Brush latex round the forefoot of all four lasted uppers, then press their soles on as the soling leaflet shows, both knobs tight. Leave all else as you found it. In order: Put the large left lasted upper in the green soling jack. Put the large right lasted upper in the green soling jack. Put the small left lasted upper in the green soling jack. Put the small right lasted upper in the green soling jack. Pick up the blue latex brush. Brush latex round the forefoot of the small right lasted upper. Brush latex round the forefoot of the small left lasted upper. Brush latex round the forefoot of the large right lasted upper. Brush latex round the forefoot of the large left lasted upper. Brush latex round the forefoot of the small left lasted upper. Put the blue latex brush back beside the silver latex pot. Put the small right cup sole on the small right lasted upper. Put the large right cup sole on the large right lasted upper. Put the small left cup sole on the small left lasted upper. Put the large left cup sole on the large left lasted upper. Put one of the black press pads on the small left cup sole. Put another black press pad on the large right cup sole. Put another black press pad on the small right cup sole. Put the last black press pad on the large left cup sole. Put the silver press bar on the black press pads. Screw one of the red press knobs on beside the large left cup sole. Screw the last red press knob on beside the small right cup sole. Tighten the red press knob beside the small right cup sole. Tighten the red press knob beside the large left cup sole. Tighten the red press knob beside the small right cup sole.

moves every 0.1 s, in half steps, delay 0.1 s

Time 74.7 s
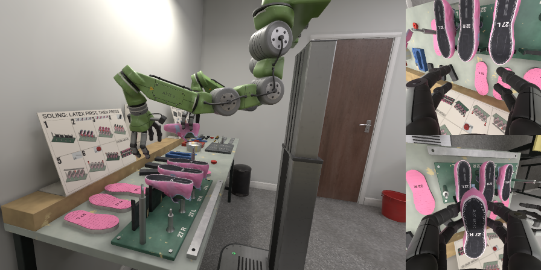C511 R487539465488596473476471407032t519478646i518525646m482528646r482478646e562503513 L452551415508594532478533408084t518550646i518450646m482449646r482550646e521505416

R511496460546496491500 L489518421447502514500
R509498471536498493500 L493516439457500511500
R508498482525498496500r500514495 L496508459470500509500
R505498491 L497502480484500505500
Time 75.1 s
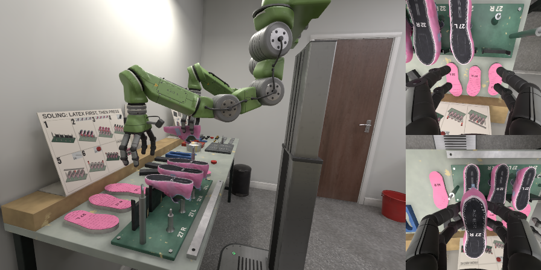C511 R489539459494600500477498403032t519478646i518525646m482529646r482478646e554496502 L450555400501600504476504403084t518550646i518450646m482449646r482550646e522511417

L501500494492500502500
hold
hold
hold
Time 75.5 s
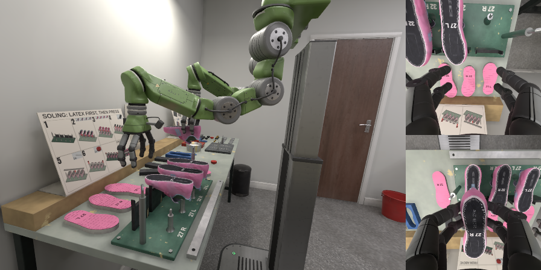C511 R489539459494600501478500403032t519478646i518525646m482529646r482478646e554496502 L449555399500600500476500403084t518550646i518450646m482449646r482550646e522511418

R504498500502500501500
L503498504
hold
L503498504
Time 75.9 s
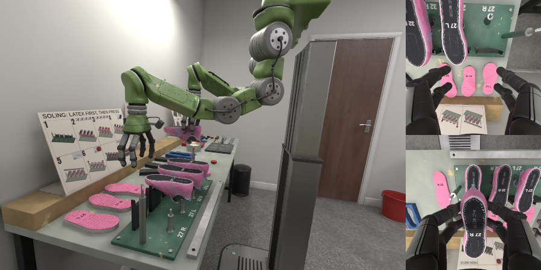C511 R489539459494600502478500403032t519478646i518525646m482529646r482478646e554496502 L449555399500600500476500403084t518550646i518450646m482449646r482550646e522511418

hold
hold
B500502500
B499508500
B499516500
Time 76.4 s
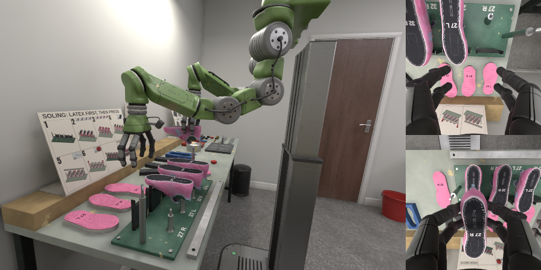C511 R489539459494600502478500403032t519478646i518525646m482529646r482478646e554496500 L449555399500600500476500403084t518550646i518450646m482449646r482550646e522511417

B498525500
B497533500
B496541500
B496547500
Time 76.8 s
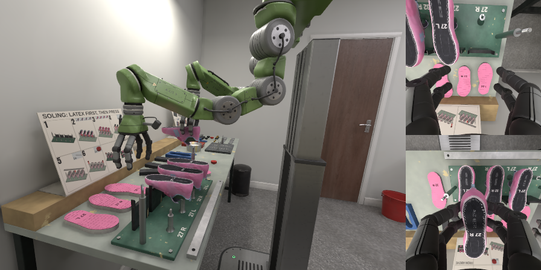C511 R487539448494600501478500403032t519478646i518525646m482529646r482478646e552496488 L448555389500600500476500403084t518550646i518450646m482449646r482550646e520511404

B495552500
B494556500
B494558500
B495559500
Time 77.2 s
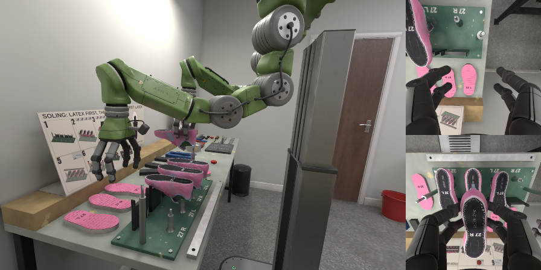C511 R484539426494600502478500403032t519478646i518525646m482529646r482478646e548496466 L444555367500600500476500403084t518550646i518450646m482449646r482550646e517511382

Rm500485496r500513496 B495559500
B495558500
B495555500
R503496504 B495550500
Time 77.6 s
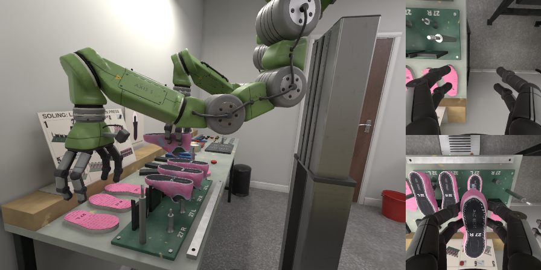C511 R480539402494600502478500403032t519478646i518525646m482529646r482478646e545496442 L440555343500600500476500403084t518550646i518450646m482449646r482550646e513511358

B495545500
B496538500
B497531500
B498522500
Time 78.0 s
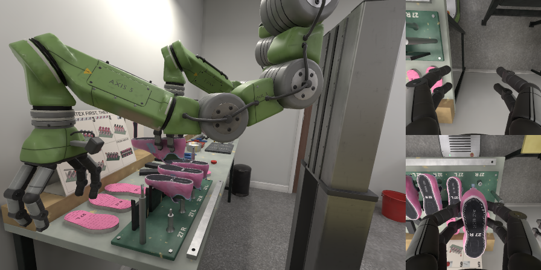C511 R478539384494600502478501403032t519478646i518525646m482529646r482478646e543496426 L438555325500600501476501403084t518550646i518450646m482449646r482550646e511511342

B499513500
hold
hold
hold
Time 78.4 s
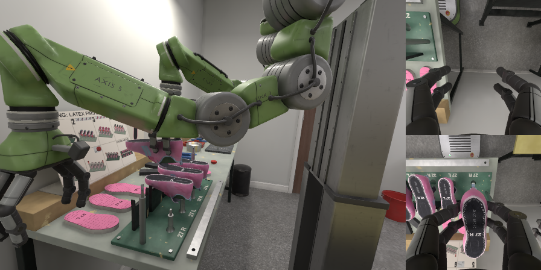C511 R477539380494600502478500403032t519478646i518525646m482529646r482478646e542496423 L437555320500600500476500403084t518550646i518450646m482449646r482550646e510511339

hold
hold
hold
hold
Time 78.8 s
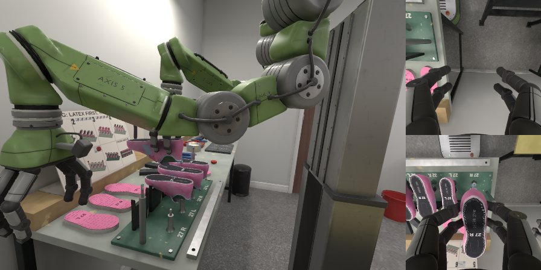C511 R477539380494600502478500403032t519478646i518525646m482529646r482478646e542496423 L437555321500600500476500403084t518550646i518450646m482449646r482550646e510511339

hold
hold
R504528505
R503560502
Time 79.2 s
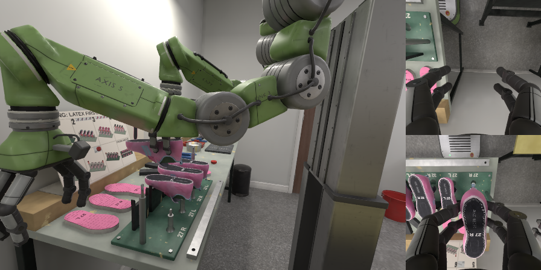C511 R477539380494600502478500403032t519478646i518525646m482529646r482478646e542497423 L437555321500600500476500403084t518550646i518450646m482449646r482550646e510511339

R503590502
R503600499499502502500
R503604499
R502598501
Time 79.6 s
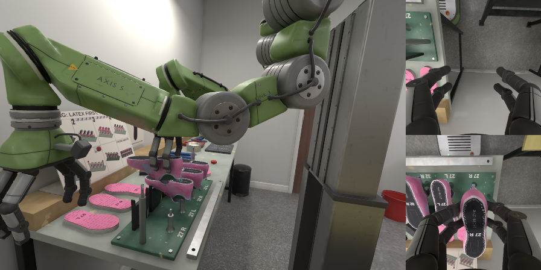C511 R477558380494600502477501403032t519478646i518525646m482529646r482478646e543506424 L437555321500600500476500403084t518550646i518450646m482449646r482550646e510511339

R503578502
R503554502
R503528502
hold
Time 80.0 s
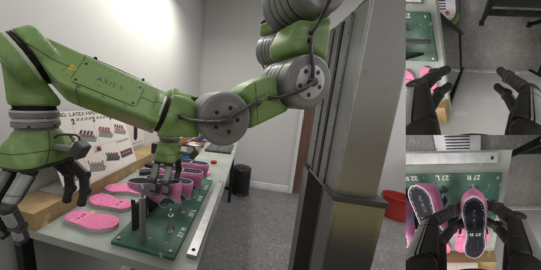C511 R477573380494600502477500403032t519478646i518525646m482529646r482478646e544510424 L437555321500600500476500403084t518550646i518450646m482449646r482550646e510511339

hold
hold
hold
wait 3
R498504503499500497500
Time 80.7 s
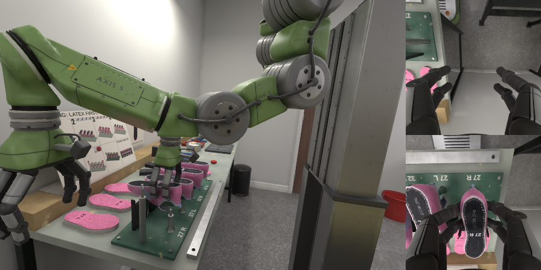C511 R477574380494600502477500403032t519478646i518525646m482529646r482478646e544511424 L437555321500600500476500403084t518550646i518450646m482449646r482550646e510511339

R496512503498500495500
R496516503499500493500
R497514501498500495500
R499508502
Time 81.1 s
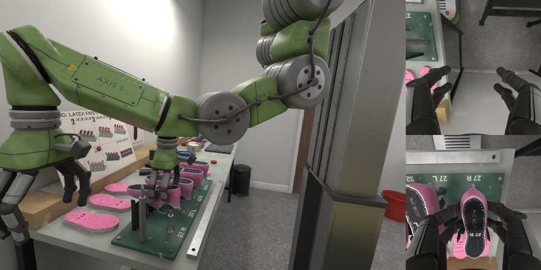C511 R476577380498600501477500403032t519478646i518525646m482529646r482478646e541510423 L437555321500600500476500403084t518550646i518450646m482449646r482550646e510511339

hold
hold
hold
hold
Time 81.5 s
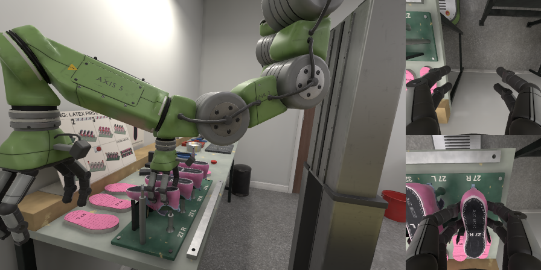C511 R476577380498600500476500403032t519478646i518525646m482529646r482478646e541510423 L437555321500600500476500403084t518550646i518450646m482449646r482550646e510511339

R503498502t500510496i501487496m501487496r501510497
R503500502t500508497i501490497m501490497r501508498
Rt500506498i501492498m501492498r500506499
R503500499t500505499i501494499m501494499r500505499
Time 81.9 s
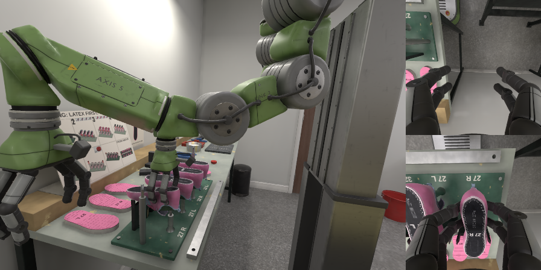C511 R476578380498600500476500403033t519477646i518526646m482529646r482477647e541511424 L437555321500600500476500403084t518550646i518450646m482449646r482550646e510511339

Ri501495499m501495499r500504499
Rt500505499i501496500m501496499
R503500502500498500500t500505499i501496499r500504499
R505500503t500504499i501496499m500496499
R505500503i501496499r500503499
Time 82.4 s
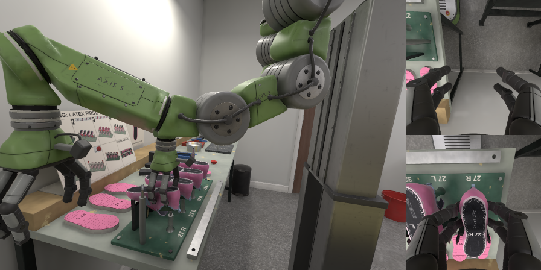C511 R476578380499600501477500403035t519476647i518527646m482530646r482476647e541510423 L437555321500600500476500403084t518550646i518450646m482449646r482550646e510511339

R505500503i501495499m500496499
R505500503i501495499
R506500501i501495499
R505502498i501495499
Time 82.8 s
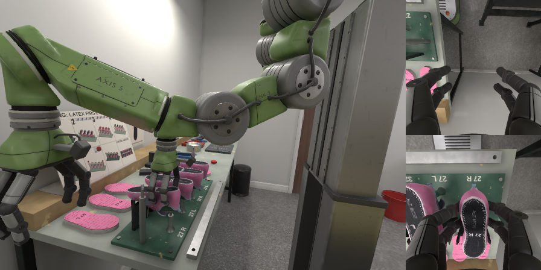C511 R476578381498600501477500403036t519476647i518528646m482531646r482475647e541511424 L437555321500600500476500403084t518550646i518450646m482449646r482550646e510511339

Rt500504499i501495499
R505502498501500503500i501495499
R507502499i501495499
R507504499500500504500i501495499
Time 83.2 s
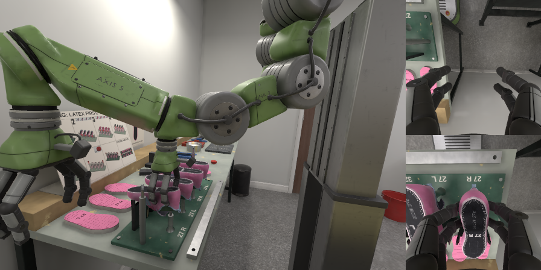C511 R476578380497600501477500403036t519476647i518528646m482531646r482475647e542511424 L437555321500600500476500403084t518550646i518450646m482449646r482550646e510511339

R507506499502500505500
R509506500502500508500
R509506500501500510500
R509508500502500513500
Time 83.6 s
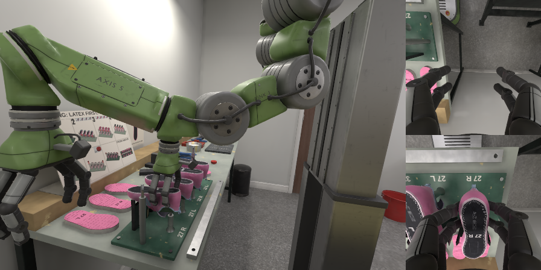C511 R477579380493600502477500403036t519476647i518528646m482531646r482475647e545512424 L437555321500600500476500403084t518550646i518450646m482449646r482550646e510511339

R509510500502500513500
R507510499503500511500
R507508499502500508500
R504506500501500507500
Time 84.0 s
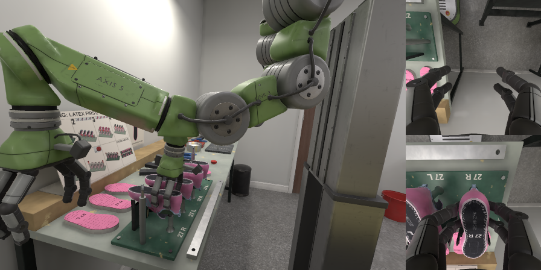C511 R478581380485599504477501403036t519476647i518528646m482531646r482475647e548515425 L437555321500600500476500403084t518550646i518450646m482449646r482550646e510511339

R504504500500500504500
hold
hold
hold
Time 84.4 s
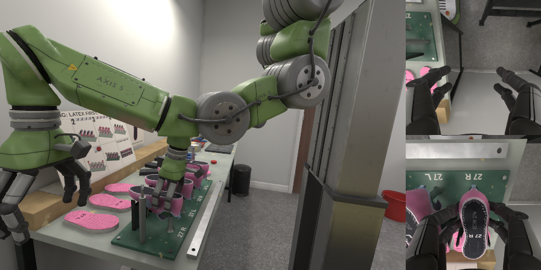C511 R478582380483598504477500403036t519476647i518528646m482531646r482475647e549515426 L437555321500600500476500403084t518550646i518450646m482449646r482550646e510511339

R502502501t500502500i501498500m500498500r500502500
Rt500501500i500499500m500499500r500501500
Rt500499500i500501500m500501500r500499500
R503502502t500498500i500502500m500502500r500498500
Rt500497500i500503500m500503500r500498500
R502494501t500497500i500503500m500503500r500497500
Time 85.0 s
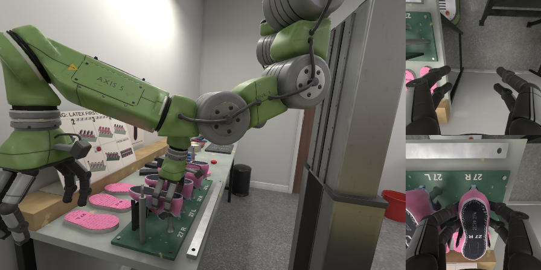C511 R478583380483598504477500403040t519474647i518530646m482533646r482473647e549515426 L437555321500600500476500403084t518550646i518450646m482449646r482550646e510511339

R502464501t500490500i500508500m500508500r500491500
R502428501t500486499i500513500m500513500r500486499
R503390504t500481499i500518500m500519500r500482499
R504376514t500484500i500517500r500484500
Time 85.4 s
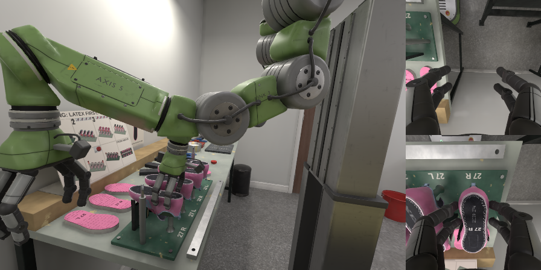C511 R478573380483598504477500403062t519462647i518540647m482543646r482463647e549512426 L437555321500600500476500403084t518550646i518450646m482449646r482550646e510511339

R507398554501500498500t500491500i500509500m500508500
R511438600500502496500i500502500m500501500e524492543
R515470634499502493500m500497500e538506555
R517488647
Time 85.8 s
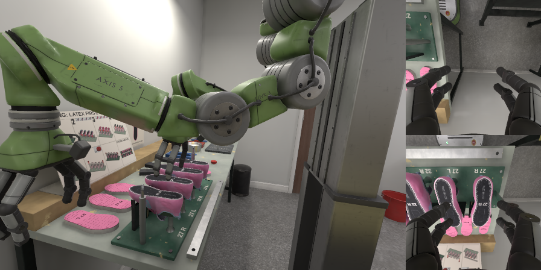C511 R479555393484599503477499403086t519450646i518552647m482554646r482450647e554509434 L437555321500600500476500403084t518550646i518450646m482449646r482550646e510512339

R518496649501500494500
R518498649
R515496646501500494500m500499500
R509496645
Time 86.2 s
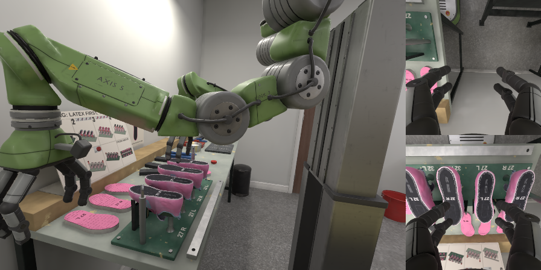C511 R483554423487599502477499403085t519450646i518551647m482551646r482450647e564510442 L437555321500600500476500403084t518550646i518450646m482449646r482550646e510511339

R474496637500502496500
R444498629502502497500
R441496630502502497500
R466498635502500497500
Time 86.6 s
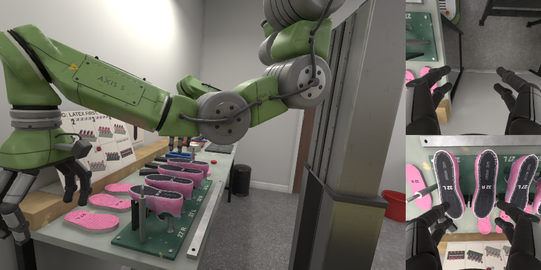C511 R476554449490600501476499403085t519450646i518551647m482551646r482450647e555509445 L438555321500600500476500403084t518550646i518450646m482449646r482550646e510511339

R503498639502500497500e471504532
R537498640502500497500e491508532 Le498500499
R560498639502502497500
R568502634502502497500
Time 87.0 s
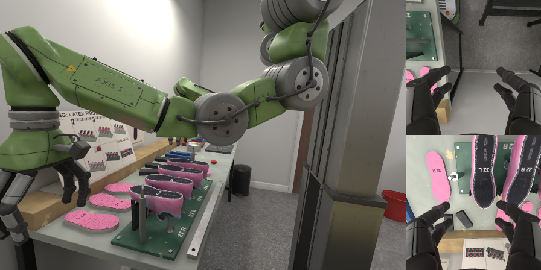C511 R477554477494600501476499403085t519450646i518551647m482551646r482450647e552510452 L437555321500600500476500403084t518550646i518450646m482449646r482550646e510512339

R570522626500500496500
R564542620500500496500
R546560619501500494500
R526570622
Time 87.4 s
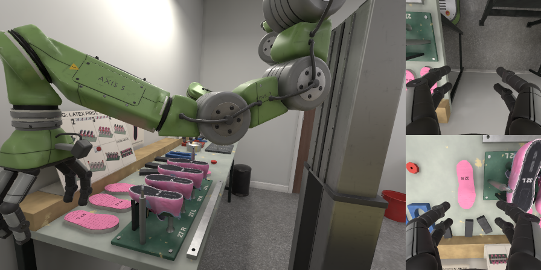C511 R490560502496600499476498403085t519450646i518551647m482551646r482450647e552513459 L438555321500600500476500403084t518550646i518450646m482449646r482550646e510512339

R517572617502502497500
R514566606502502497500
R513550583
R509532558
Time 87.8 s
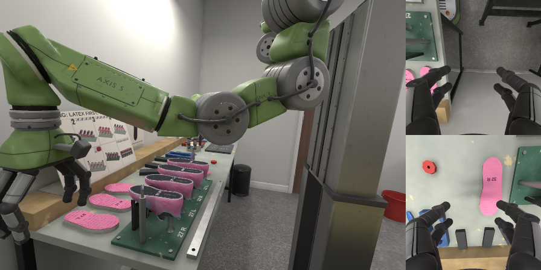C511 R493574525500600498475498403085t519450646i518551647m482551646r482450647e546515471 L437555321500600500476500403084t518550646i518450646m482449646r482550646e510512339

R507516529
R503504511
R503500499503500499500
hold
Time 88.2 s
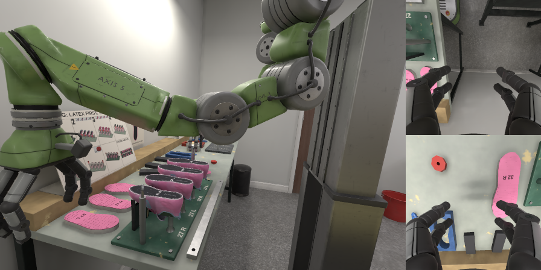C511 R494577531500600499475499403085t519450646i518551647m482551646r482450647e545515473 L437555321500600500476500403084t518550646i518450646m482449646r482550646e510512339

hold
B503494500
B508484500
B515472500
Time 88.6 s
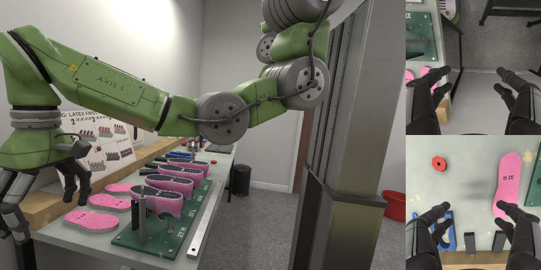C511 R494577531500600500475500403085t519450646i518551647m482551646r482450647e545515476 L437555322500600501476501403084t518550646i518450646m482449646r482550646e509512342

B520462500
B525452499
B528445499
B531441499
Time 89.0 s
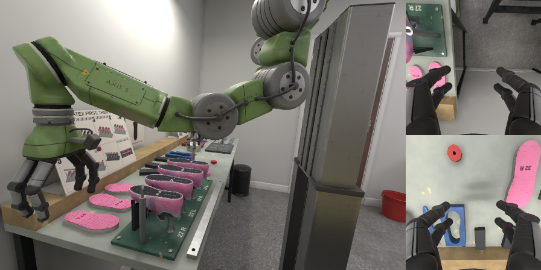C511 R489577550500600500475500403085t519450646i518551647m482551646r482450647e540515496 L433555341500600500476500403084t518550646i518450646m482449646r482550646e504512362

B531441500
B531442500
B529445500
B526451499
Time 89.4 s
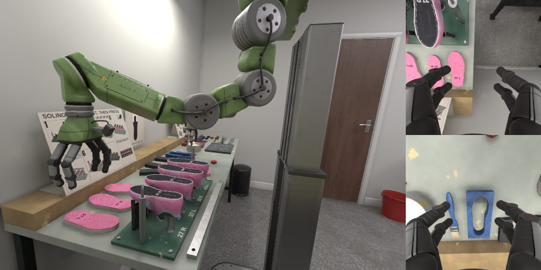C511 R483577577500600500475500403085t519450646i518551647m482551646r482450647e534515522 L426555368500600500476500403084t518550646i518450646m482449646r482550646e498512388

B521459499
B516469500
B510481500
B504492500
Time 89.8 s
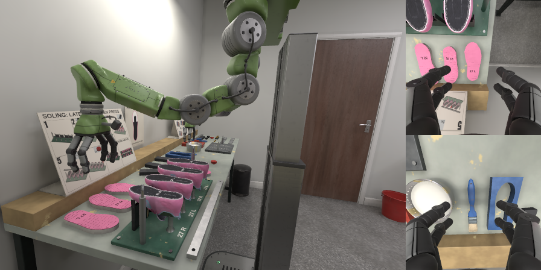C511 R479578595500600499475499403085t519450646i518551647m482551646r482450647e530515537 L422555386500600500476500403084t518550646i518450646m482449646r482550646e495512403

hold
hold
hold
hold
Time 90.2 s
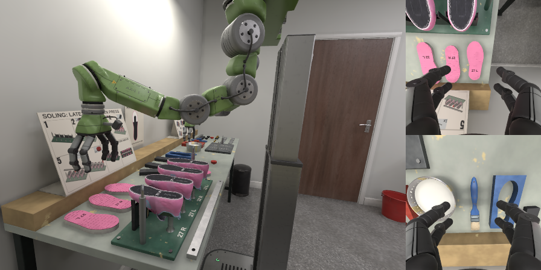C511 R479577594500600500475500403085t519450646i518551647m482551646r482450647e530515537 L422555385500600501476500403084t518550646i518450646m482449646r482550646e494512403

hold
hold
hold
R504496497
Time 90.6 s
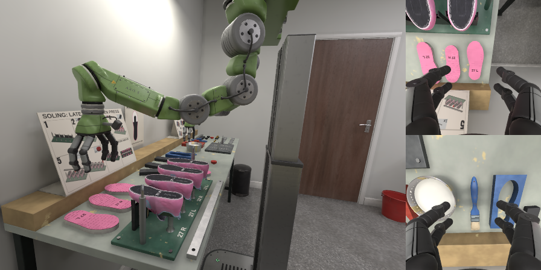C511 R479577596500600500475500403085t519450646i518551647m482551646r482450647e530515538 L421555386500600500476500403084t518550646i518450646m482449646r482550646e494512403

hold
hold
hold
hold
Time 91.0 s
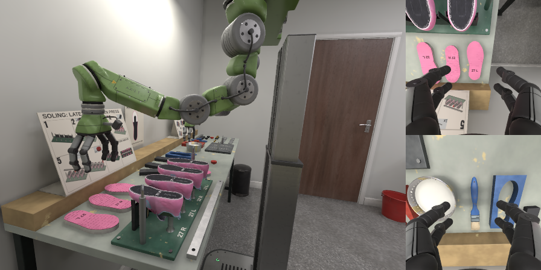C511 R479577595500600500475500403085t519450646i518551647m482551646r482450647e530515538 L422555386500600500476500403084t518550646i518450646m482449646r482550646e494512403

hold
hold
hold
R503524490t500505500i500495500m500494500r500504500
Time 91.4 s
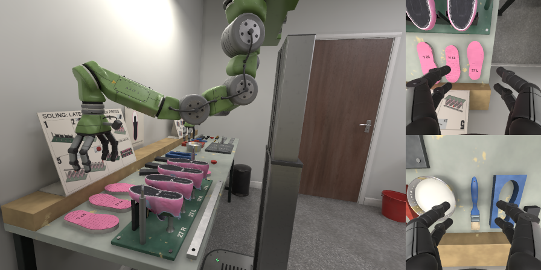C511 R479577595500600500475500403085t519450646i518551647m482551646r482450647e530515538 L422555386500600500476500403084t518550646i518450646m482449646r482550646e494512403

R504550484
R504576480m500494500r500504500
R504582481t500502500i500495500m500494500r500505500
R504586484i500495500m500495500
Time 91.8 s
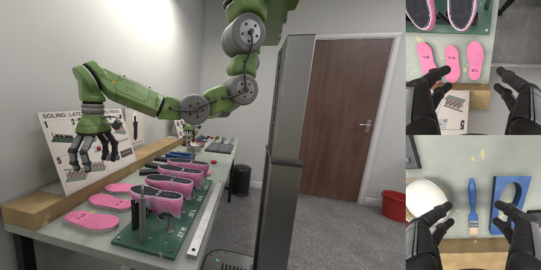C511 R479588592500600500475500403076t519454646i518546647m482545646r482453647e531519536 L422555386500600500476500403084t518550646i518450646m482449646r482550646e494512403

R503580490t500502500i500495500m500495500r500505500
R502562497t500503500i500495500m500495500r500505500
R503544499t500505500i500495500m500495500r500505500
R504526497t500505500i500495500m500495501r500505500
